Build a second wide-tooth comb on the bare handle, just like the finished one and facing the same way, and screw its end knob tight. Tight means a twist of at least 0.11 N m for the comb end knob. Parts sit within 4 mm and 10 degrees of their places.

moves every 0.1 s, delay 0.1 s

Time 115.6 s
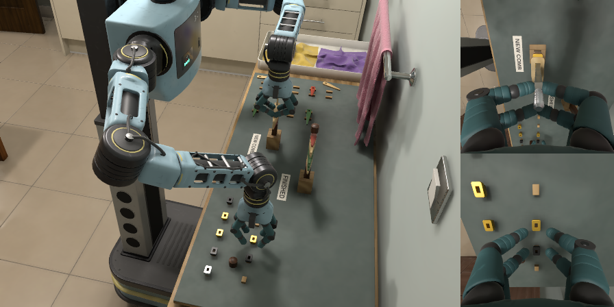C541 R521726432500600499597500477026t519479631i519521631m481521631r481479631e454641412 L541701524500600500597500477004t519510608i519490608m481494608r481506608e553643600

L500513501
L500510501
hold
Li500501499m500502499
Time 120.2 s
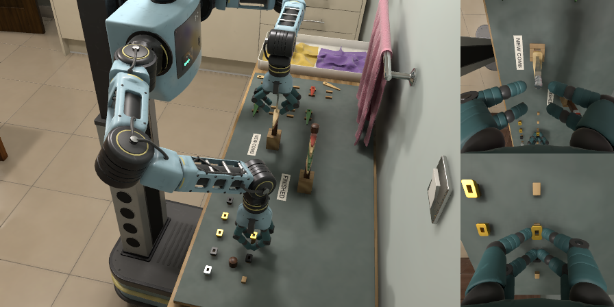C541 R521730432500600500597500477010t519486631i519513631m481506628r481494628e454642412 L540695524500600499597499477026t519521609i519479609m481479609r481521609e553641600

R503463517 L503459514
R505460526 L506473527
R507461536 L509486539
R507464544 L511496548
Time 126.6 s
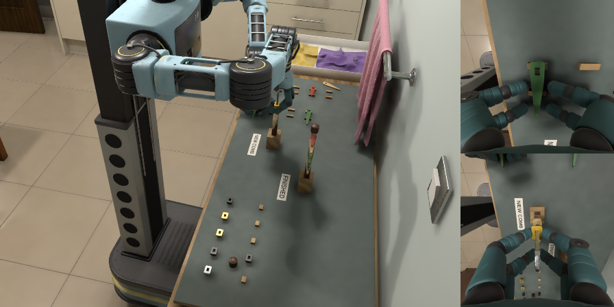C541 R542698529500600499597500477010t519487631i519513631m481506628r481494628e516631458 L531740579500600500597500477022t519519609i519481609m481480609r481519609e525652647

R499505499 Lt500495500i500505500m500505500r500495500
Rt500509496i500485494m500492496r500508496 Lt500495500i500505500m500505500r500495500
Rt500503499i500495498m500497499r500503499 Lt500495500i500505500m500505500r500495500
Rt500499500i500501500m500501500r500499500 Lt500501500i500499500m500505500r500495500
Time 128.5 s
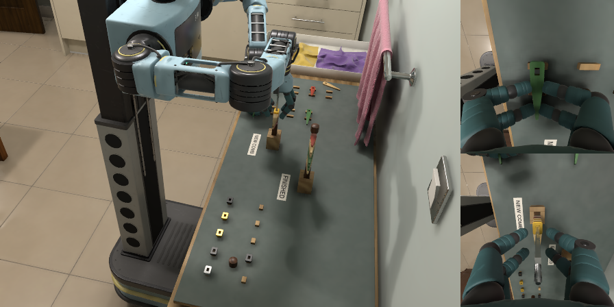C541 R542700528500600500597500477026t519478631i519521631m481521631r481479631e516632458 L531739579500600500597500477009t519512608i519487608m481491608r481509608e525652647

R491493462 L500485499
R490493457 L506482498
R490495455e479494463 L513478497
R491499454 L524472495500501500500
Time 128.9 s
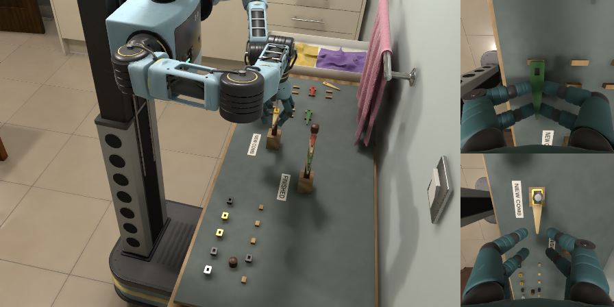C541 R539697516501600500597499477026t519478631i519521631m481521631r481479631e511631447 L532734578500600500597500477009t519512608i519487608m481491608r481509608e524651648

R491503454 L532465493
R491505455 L533461490t500494496r500493495
R490506455 L528458487
R490507455 L520456483e516489490
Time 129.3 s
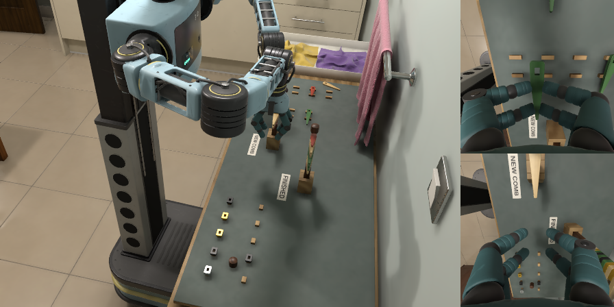C541 R536698500501600500597499477026t519478631i519521631m481521631r481479631e502631435 L542723576500600500597500476009t519512608i519487608m481491608r481509608e526647648

R490508456 L512453479
R490508455 L506451476
R489509455 L502450474
R489510455 L501450474
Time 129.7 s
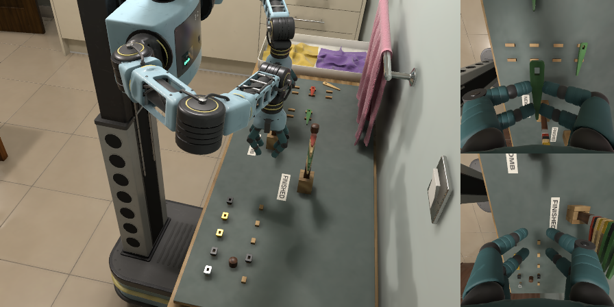C541 R532701485501600500597499477026t519478631i519521631m481521631r481479631e490632424 L547707569501600500597499476009t519512608i519487608m481491608r481509608e531644644

R490511455e465502481 L501451475
R491510455 L501451475
R491509455 L501453475
R490508455 L499460470
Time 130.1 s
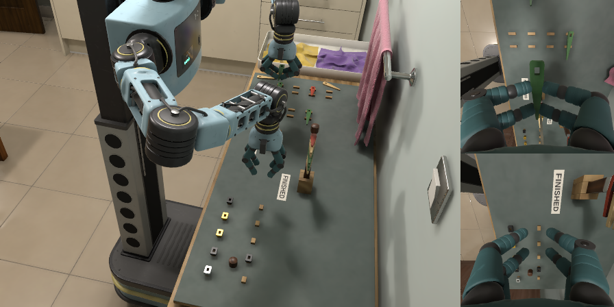C541 R529705470501600500597500477026t519478631i519521631m481521631r481479631e477634417 L547690560501600500597499476009t519512608i519487608m481491608r481509608e538640637

R490508455 L496469464
R491508455 L493481457
R492509455e480504495 L490491451e524491451
R491509456 L489497446
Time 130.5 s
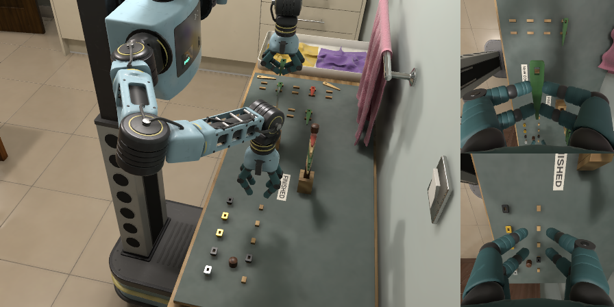C541 R525708454500600500597500477026t519478631i519521631m481521631r481479631e464635413 L546680547500600500597500476009t519512608i519487608m481491608r481509608e546636625

R490508456 L489501445499500500500
R490507456 L490505453
R490508457 L491509465
R491511457 L494512478i500509493m500507496r500493496
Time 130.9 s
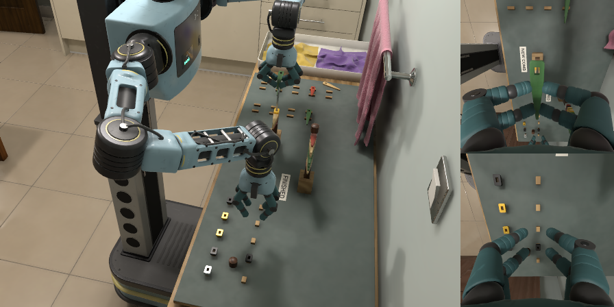C541 R522711439500600500597500477026t519478631i519521631m481521631r481479631e454636412 L542680530500600501597500476009t519512608i519487608m481491608r481509608e552634606

R492514458 L496512488
R493518461 L498509494
R494522466
R495525473
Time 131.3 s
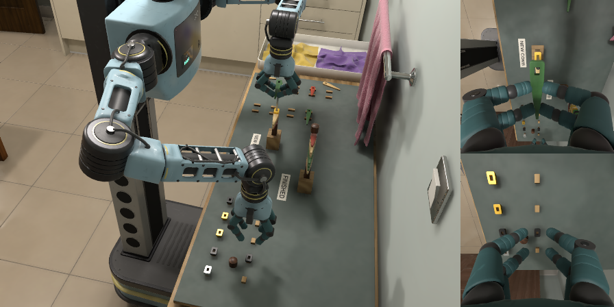C541 R519716424500600500597500477026t519478631i519521631m481521631r481478631e447637412 L541684525500600500597500476008t519512608i519487608m481491609r481509609e553636600

R496525480
R497521487
R498515492
R499508496
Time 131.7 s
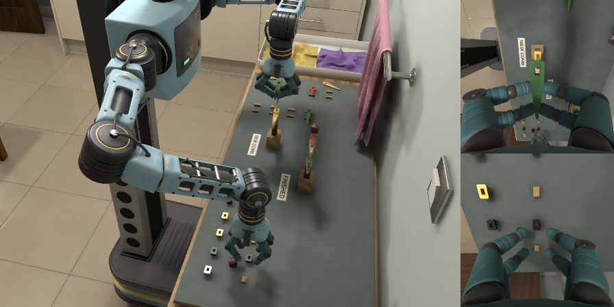C541 R518725417500600500597500477026t519478631i519521631m481521631r481478631e447639412 L541684524500600500597500476008t519512608i519487608m481491609r481509609e553636600

hold
R499500500
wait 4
R500499503 L499500503
hold
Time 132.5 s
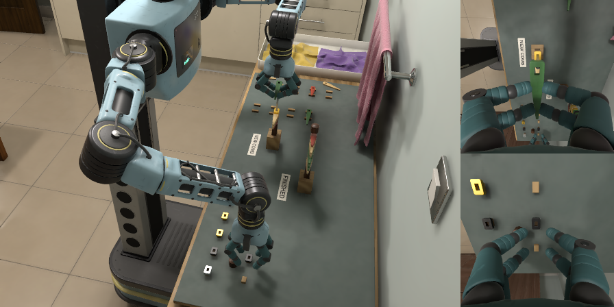C541 R518726416500600500597500477026t519478631i519521631m481521631r481478631e448639412 L541684525500600500597500476008t519512608i519487608m481491609r481509609e553636600

R500499503
hold
hold
hold
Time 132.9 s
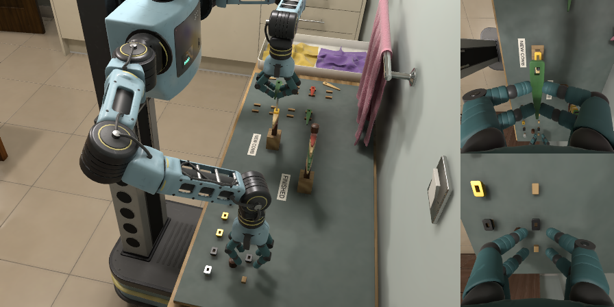C541 R518726417500600500597500477026t519478631i519521631m481521631r481478631e448639412 L540684525500600500597500476008t519512608i519487608m481491609r481509609e553636600

L500500501
L501501500
L501502500
L500504500
L499505501
L499506501
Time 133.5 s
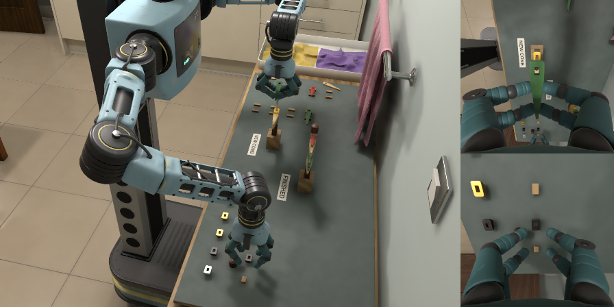C541 R518726417500600500597500477026t519478631i519521631m481521631r481478631e448639412 L541685525500600500597500476008t519512608i519487608m481491609r481509609e553636600

L499506502
L500506502
L500507501
L500508501
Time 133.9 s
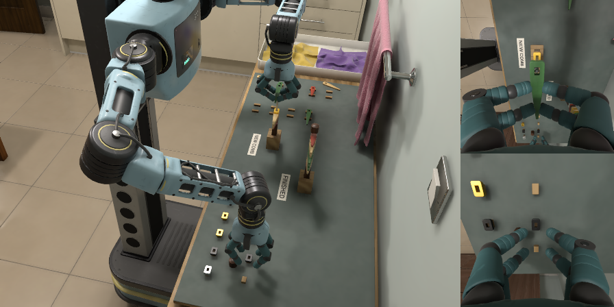C541 R518726417500600500597500477026t519478631i519521631m481521631r481478631e448639412 L541687525500600500597500476008t519512608i519487608m481491609r481509609e553637600

L499509501
L499508501
L499506501
hold
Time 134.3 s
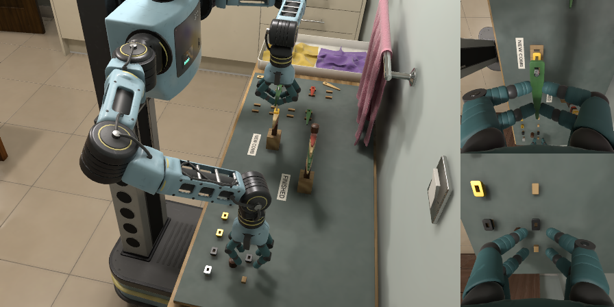C541 R518726417500600500597500477026t519478631i519521631m481521631r481478631e448639412 L541690525500600500597500476008t519512608i519487608m481491609r481509609e553639600

hold
hold
R499503502t500503500i500497500m500497500r500503500 L500504501
R499507502t500503499i500495498m500494498r500506498 L500509501
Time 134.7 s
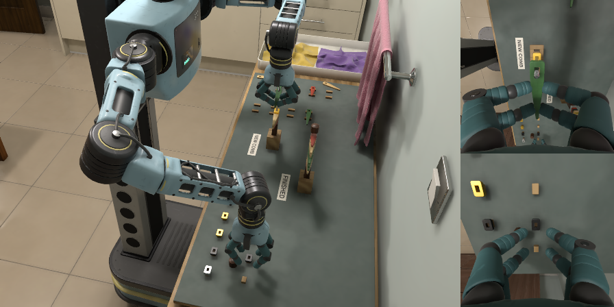C541 R518726417500600500597500477026t519478631i519521631m481521631r481479631e448639412 L541691524500600500597500476008t519512608i519487608m481491609r481509609e553639600

R499511502t500502500i500498500m500497500r500503500 L500513502
R499513502t500504499i500493498m500493498r500507498 L499515502
R499514502t500498501i500501501m500501501r500499501 L499516502
R499514502t500504499i500494498m500494498r500506498 L499516502
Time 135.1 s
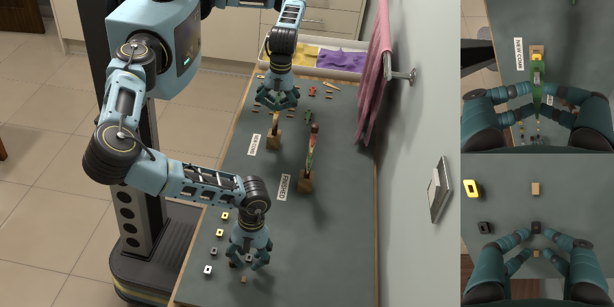C541 R518730417500600500597500477018t519482630i519516630m481516630r481484630e449640412 L541696525500600500597500476008t519512608i519487608m481491609r481509609e553641600

R499511503t500499501i500503501m500503501r500497501 L499516502
R499507502 L499516502
R499504502 L499517502
R499501501t500504500i500497501m500497501r500503501 L499516501
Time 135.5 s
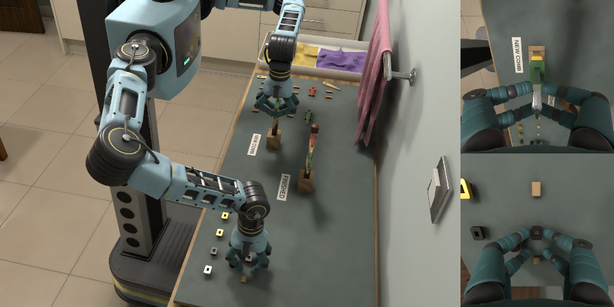C541 R518734418500600500597500477019t519482631i519517630m481517631r481483631e451641412 L541702525500600500597500476008t519512608i519487608m481491609r481509609e553644600

Rt500505500 L499513501
Rt500505500m500495500r500505500 L499510501
Rt500501500i500499500m500499500r500501500
Rt500504498i500492497m500493497r500507497 Lt500496497i500507495m500505496r500495497
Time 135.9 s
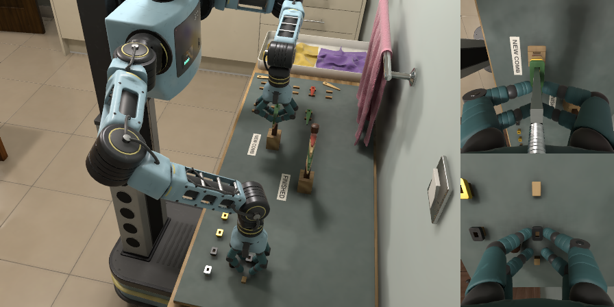C541 R518735418500600500597500477014t519486631i519516632m481514631r481486631e451641412 L541706525500600500597500476008t519512608i519487608m481491609r481509609e552646600

Rt500509496i500484493m500486494r500514494 Lt500499499i500502499m500502499r500498499
Rt500512494i500480490m500482491r500518491 Lt500501500i500499500m500499500r500501500
Rt500511495i500482491m500487493r500513493 Lt500503500i500497500m500497500r500503500
Rt500512495i500481491m500489494r500511494 Lt500505500i500495500m500495500r500505500
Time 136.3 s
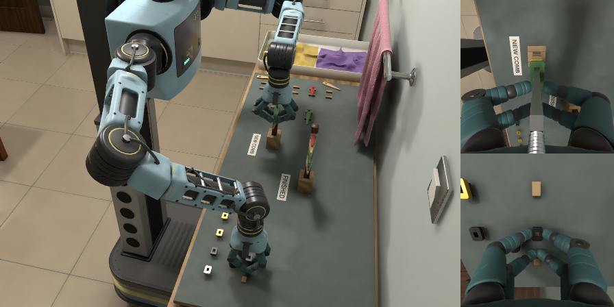C541 R518735417500600500597500477010t519487630i519514630m481506628r481494628e451641412 L541706525500600500597500476011t519513608i519486609m481489609r481510609e552646600

Ri500481492m500489495r500511495 Lt500510500i500490500m500488499r500513499
Lt500507501i500493501m500490500r500511500
Li500497500m500493500r500507500
Lm500498500r500502500
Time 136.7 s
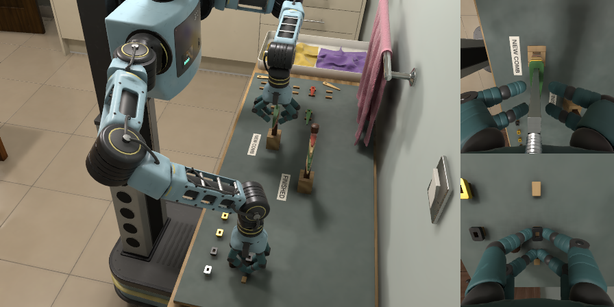C541 R518735418500600500597500477010t519487630i519514631m481506628r481494628e451641412 L541706525500600500597500476028t519522609i519478609m481480609r481521609e552646600

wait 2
R499496501 L499490501
R499492501 L499479500
R499485501 L498465501
R499480502 L497455501
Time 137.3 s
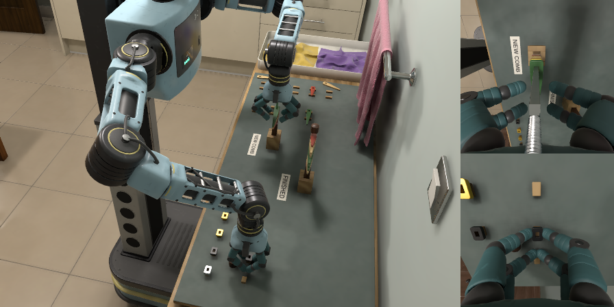C541 R518734418500600500597500477010t519487630i519514631m481506628r481494628e451641412 L541704525500600500597500476028t519522609i519478609m481479609r481522609e552645600

R500475505 L498449500
R501471509 L500449500
R503466515 L506457506
R504463523 L514467515
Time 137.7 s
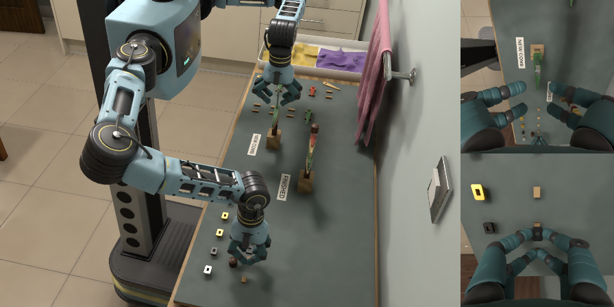C541 R518726419501600500597499477010t519487630i519514631m481506628r481494628e448639412 L541688524501600499597499476028t519522609i519478609m481479609r481522609e553638600

R506463534 L522480527
R507466544 L528490537
R508470550 L530497542
R508472552500501501500 L530501543
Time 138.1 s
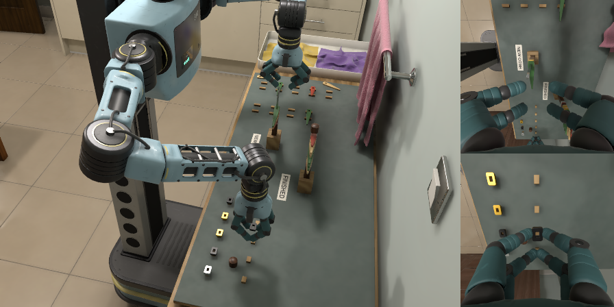C541 R520714428501600500597499477010t519487630i519514631m481506628r481494628e448638412 L547679531500600499597500476028t519522609i519478609m481479609r481522609e552635607

R507473551e528491501 L528508540e492503524
R507473550 L525517536
R507473550 L522529531
R508473551 L519538528
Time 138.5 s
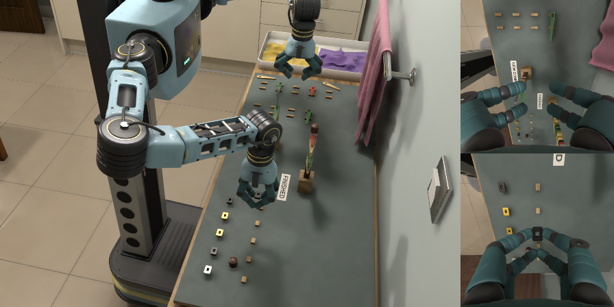C541 R524704446500600499597500476010t519487630i519514631m481506628r481494628e456635412 L558681544500600500597500476028t519522609i519478609m481479609r481522609e548636620

R508473551e538486509 L516544525
R508473551 L515546524e490512516
R508473551 L514546523
R509472551 L513545522
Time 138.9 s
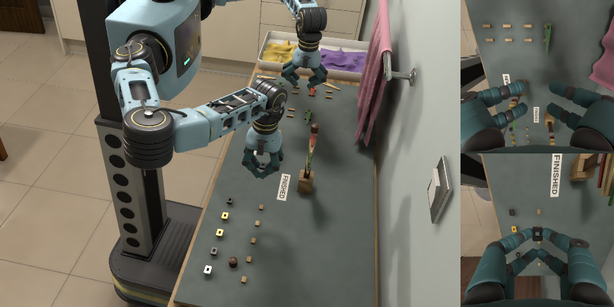C541 R527695463500600499597500476010t519487630i519514631m481506628r481494628e469631415 L565695553500600500597500476028t519522609i519478609m481479609r481522609e545641627

R508473551 L514545522
R508473551501501499500 L515545521
R508474551 L514546521
R509475551e537483531 L512545520
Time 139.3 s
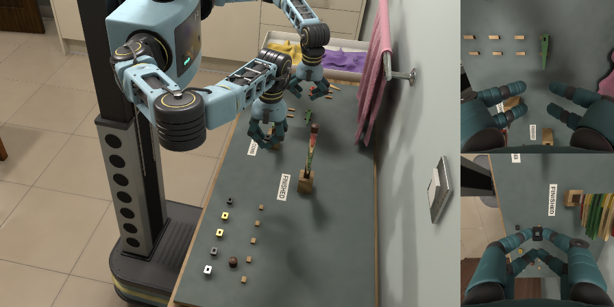C541 R531686480500600499597500476010t519487630i519514631m481506628r481494628e483626421 L570711560499600500597501476028t519522609i519478609m481479609r481522609e542645631

R509477552 L510543517e497513501
R510481553 L508538512
R510488554 L506529508
R511495555 L503521505
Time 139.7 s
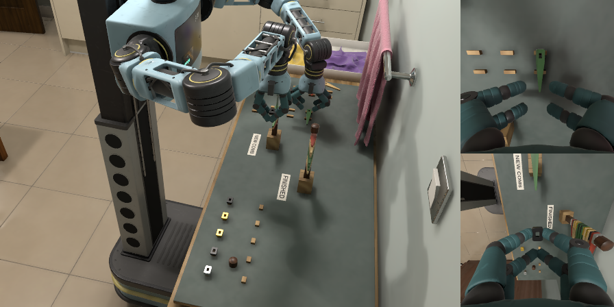C541 R535678498500600499597499475010t519487630i519514631m481506628r481494628e496620432 L575726566500600500597500476028t519522609i519478609m481479609r481522609e541650632

R511499558t500511496i500480490 L501511503
R510499560 L500504501
R508501554e523498547
R506504544
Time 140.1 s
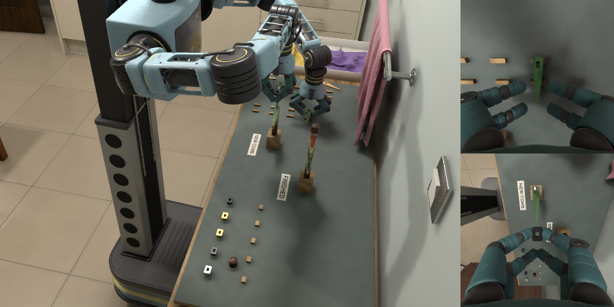C541 R539676517500600499597500475010t519487630i519513630m481506628r481494628e509618448 L576732568500600500597500476028t519522609i519478609m481479609r481522609e540652631

R504506529
R502507517
R501506507
hold
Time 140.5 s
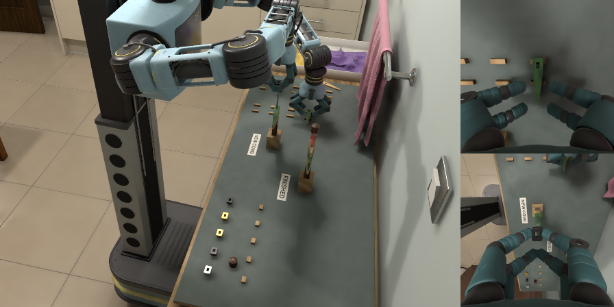C541 R542678530500600499597500475010t519487630i519513630m481506628r481494628e514618459 L576732568500600500597500476028t519522609i519478609m481479609r481522609e540652631

hold
hold
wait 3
R498500498 L499499498
hold
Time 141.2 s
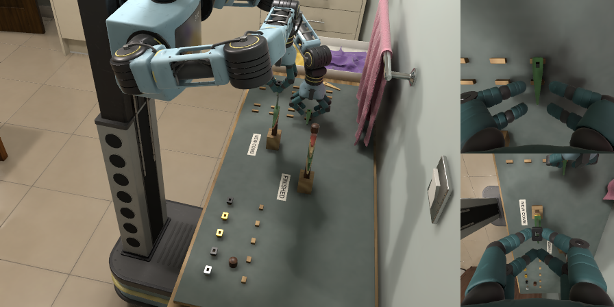C541 R542679531501600500597499475010t519487630i519513630m481506628r481494628e514619460 L576732568500600500597500476028t519522609i519478609m481479609r481522609e540652631

L499499498
R499499498
hold
hold
hold
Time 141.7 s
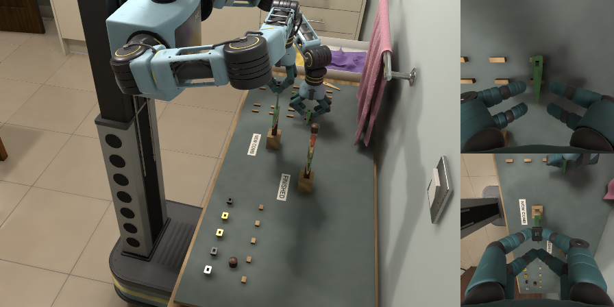C541 R542679530501600500597499475010t519487630i519513630m481506628r481494628e514619459 L576732567500600500597500476028t519522609i519478609m481479609r481522609e540652631

R499500499500499500500
R499501499500498500500
R499503499
R499504499
R499505499
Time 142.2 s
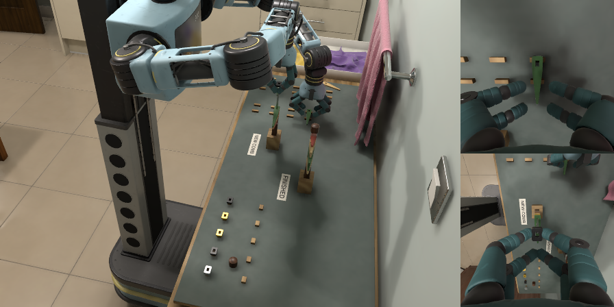C541 R542680530500600499597499477010t519487630i519513630m481506628r481494628e514619459 L576732567500600500597500476028t519522609i519478609m481479609r481522609e540652631

R499505498
R499506499i500481491
R499506499
R499507499
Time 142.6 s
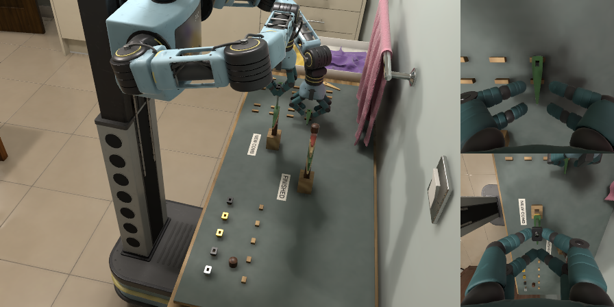C541 R542682530500600500597499477010t519487630i519513630m481506628r481494628e514620459 L576732567500600500597500476028t519522609i519478609m481479609r481522609e540652631

R499507499
R499505499
hold
hold
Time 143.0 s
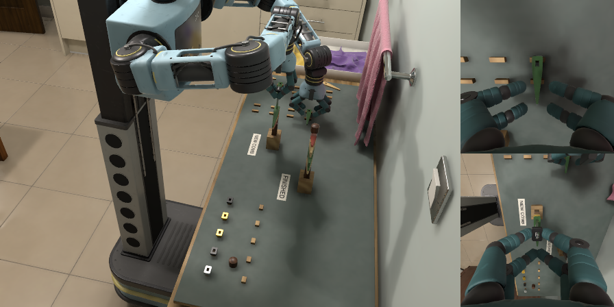C541 R542684530500600499597500477010t519487630i519513630m481506628r481494628e514621459 L576732567500600500597500476028t519522609i519478609m481479609r481522609e540652631

hold
R498504499 L499503500
R498509499 L499507500
R499514499 L499511500
R499516499 L498513500
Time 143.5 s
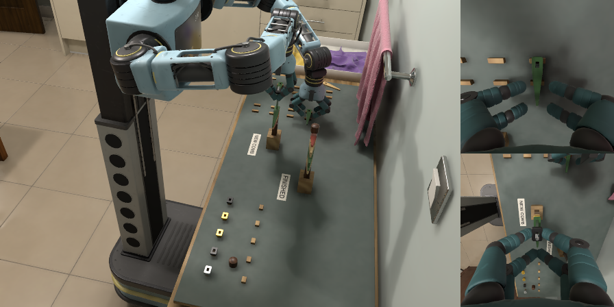C541 R542686530501600499597499477010t519487630i519513630m481506628r481494628e514622459 L576733568500600500597500476028t519522609i519478609m481479609r481522609e540652631

R499517500 L499514500
R498517500 L499514500
R498517500 L499511500
R498517500e501505501 L499508500501499500500
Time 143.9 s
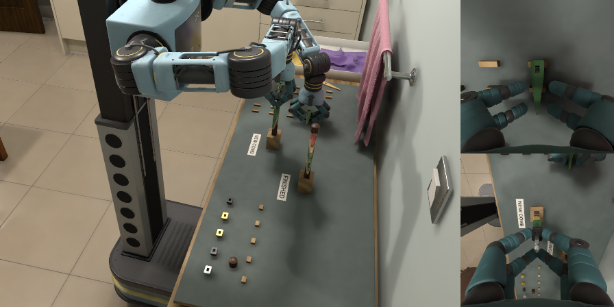C541 R542692530500600499597500477010t519487630i519513630m481506628r481494628e515625459 L576738568500600500597500476028t519522609i519478609m481479609r481522609e541654630

R498517499 L499504500
R498516499 Lt500495500i500505500m500505500r500495500
R498513499
R498509500 Lt500495500m500505500r500495500
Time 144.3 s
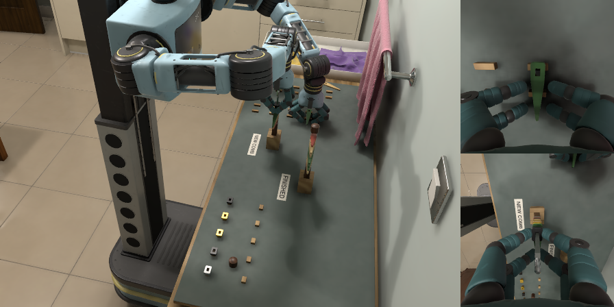C541 R542698530500600499597499477010t519487630i519513630m481506628r481494628e516627460 L576740568500600500597500477023t519520609i519480609m481481609r481520609e541655629

R498505500 Lt500495500i500505500m500505500r500495500
Rt500509497i500486494m500492496r500508496 Lt500495500i500505500m500505500r500495500
Rt500503499i500495498m500497499r500503499 Lt500495500m500505500r500495500
Rt500499500i500501500m500501500r500499500 Lt500499500i500500501m500505500r500495500
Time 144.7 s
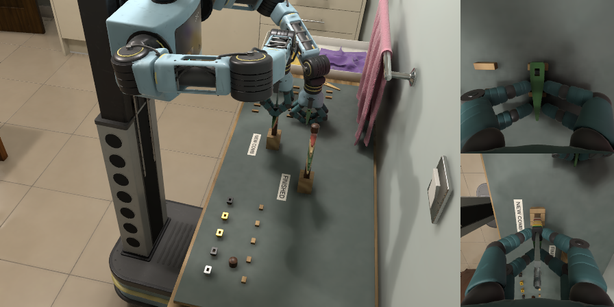C541 R542700530500600499597499477010t519487630i519513630m481506628r481494628e516628460 L576740568500600500597500477012t519514609i519486609m481486609r481514609e541655629

Rt500497500i500503500m500503500r500497500 Li500499500m500505500r500495500
Rt500495500i500505500m500505500r500495500 Lt500501499m500505500r500495500
Rt500492500i500507500m500511501r500490501 Lt500498499i500503499m500501499r500499499
Rt500495500m500511502r500489502 Lt500495497i500507496m500504496r500496496
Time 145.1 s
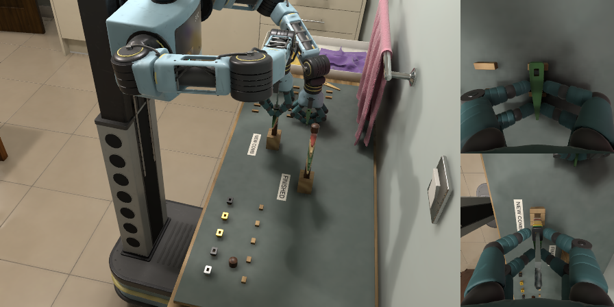C541 R542700530500600499597499477018t519482631i519517631m481509628r481490629e516628460 L576740568500600500597500477013t519514609i519485609m481490610r481510610e541655629

Ri500503500m500509502r500491502 Lt500493496i500510494m500508493r500492493
Rm500506501r500494501 Li500510494m500509493r500491493
Rm500504501
Rr500498501 Li500509494
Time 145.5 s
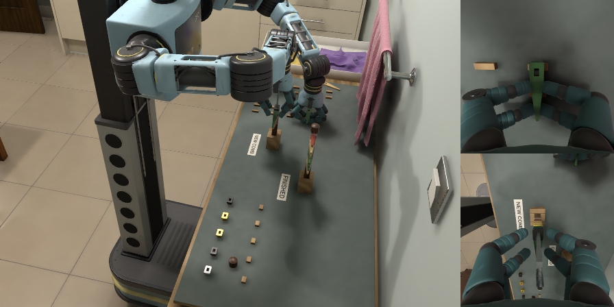C541 R542700530500600499597499477026t519479631i519521631m481520630r481480630e516628460 L576740568500600500597500477009t519512608i519487609m481491608r481509608e541655629

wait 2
R497497491 L499496499
R495495481 L499493499
R493492470 L499486499
R491491462 L499480499
